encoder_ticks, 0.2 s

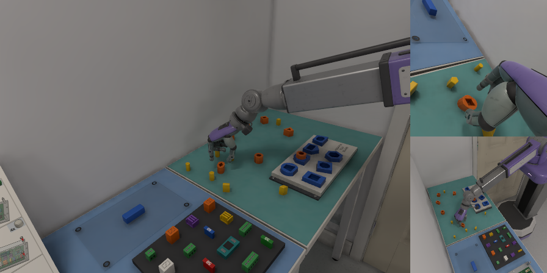R joints -9 72 189 20 -38 -33, 768 162 794, 0 0 -100, 87 49 0, 23, tips 15 19 122, 15 77 123, 6 36 87, -8 32 78, -18 32 70. Torso joints 706. Base. Camera 280 704 1272, 63 -62 -47, -72 -69 -6
1951,2864,189,2275,1612,1677,23,15,19,122,15,77,123,6,36,87,-8,32,78,-18,32,70,706,0,0,2048

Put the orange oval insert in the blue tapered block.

1953,2854,190,2286,1626,1665,19,15,22,122,15,71,123,7,36,87,-9,31,77,-18,32,70,706,0,0,2048
